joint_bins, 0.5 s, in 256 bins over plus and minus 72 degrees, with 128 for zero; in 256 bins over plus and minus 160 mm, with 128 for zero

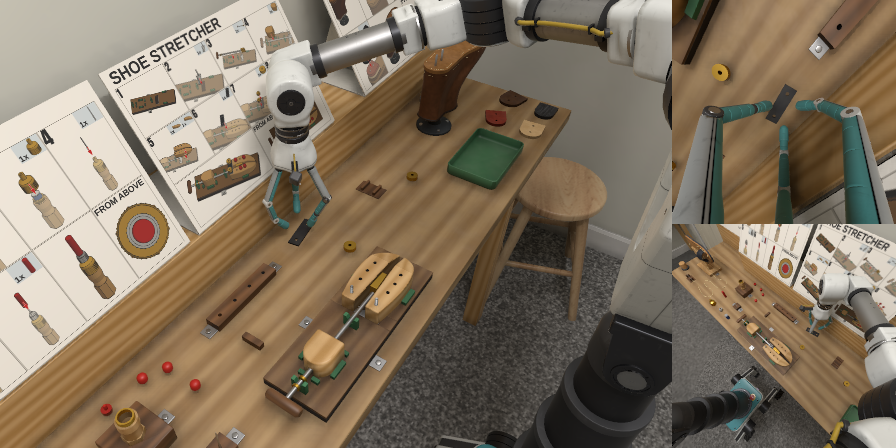R joints 76 30 -95 66 -97 73 -149, 614 -141 41, 0 0 -100, 99 10 0, 42, tips 0 -27 200, 23 14 199, -24 14 200. Torso joints 422. Base. Camera 125 551 835, 36 -62 -69, -87 -50 0

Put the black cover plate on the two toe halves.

125 127 127 125 127 125 127 60 128 128 128 128 128 128 128 128 128 128 128 128 128
